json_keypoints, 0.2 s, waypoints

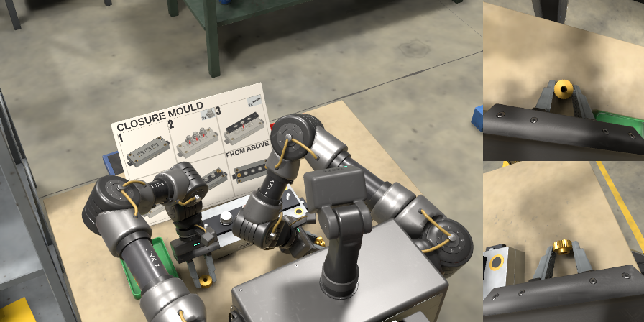R 386 -179 878, -2 -71 -71, -100 3 0, 33. L 422 126 877, -53 2 -85, 3 100 0, 32. Base. Camera -491 430 2299, 63 -29 -72, -44 -90 -3
{"right": {"points": [388.9, -94.0, 962.9, 412.5, -179.8, 878.2, 359.9, -178.0, 878.1]}, "left": {"points": [486.2, 123.5, 979.0, 423.3, 151.9, 877.4, 421.6, 99.7, 877.3]}, "base": [0.0, 0.0, 0.000]}

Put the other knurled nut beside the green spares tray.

{"right": {"points": [389.1, -94.0, 962.8, 422.1, -180.1, 878.1, 350.5, -177.7, 878.0]}, "left": {"points": [486.3, 123.5, 977.9, 423.7, 158.9, 876.3, 421.5, 92.8, 876.1]}}
